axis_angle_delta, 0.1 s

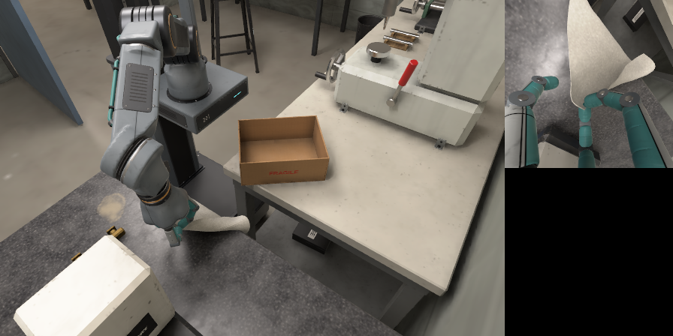R 498 -455 164, 3 14 -99, 96 27 6, 32, tips 0 -58 147, 7 -2 132, -6 -3 132. Camera 866 -655 771, -43 53 -73, 80 60 -3

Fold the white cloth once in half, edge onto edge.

position: 0.1 0.1 0.0; rotation: 0.05 0.03 -1.00 0.7; gripper: 3.4; thumb: 0.0 -0.1 0.0; index: -1.4 -0.1 -0.9; middle: 1.4 -0.1 -0.9
